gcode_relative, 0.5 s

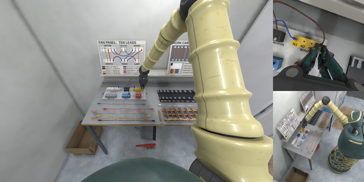R 816 -316 78, 31 -10 -95, -32 -95 0, 8. Base. Head -18 40. Camera 132 -27 637, 73 -24 -64, -31 -95 0

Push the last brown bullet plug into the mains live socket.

G91 G1 X1.0 Y-0.4 Z-23.8 A0.0 B0.0 C0.0 S4.2
